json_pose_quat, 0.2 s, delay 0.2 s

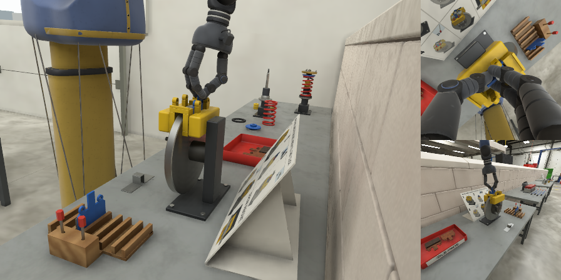R 835 -235 326, -7 -19 -98, -47 -86 20, 0, tips 0 -8 175, 15 4 175, -15 8 178. Base. Camera 1347 -891 463, -56 77 -31, 80 60 6
{"arm": {"position": [0.835, -0.235, 0.326], "rotation": [0.101, 0.965, -0.244, -0.011], "gripper": 0.000, "thumb": [0.000, -0.008, 0.175], "index": [0.015, 0.004, 0.175], "middle": [-0.015, 0.008, 0.178]}, "base": [0.000, 0.000, 0.000]}

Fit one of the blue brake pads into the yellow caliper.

{"arm": {"position": [0.836, -0.235, 0.325], "gripper": 0.011, "thumb": [0.000, -0.020, 0.176], "index": [0.015, 0.016, 0.177], "middle": [-0.015, 0.021, 0.178]}}
